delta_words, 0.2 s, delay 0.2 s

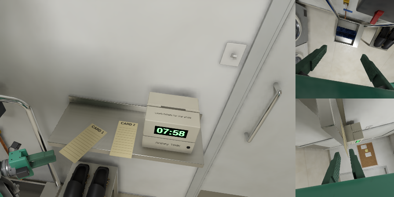R -284 736 472, 92 0 39, 0 -100 1, 26. L -756 712 568, 0 100 0, 99 0 -11, 104. Base. Camera 735, 6 67 74, 100 -8 0

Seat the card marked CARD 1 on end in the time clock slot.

R right 17 up 1 away 7 tipaway 1 L right 0 B500500500
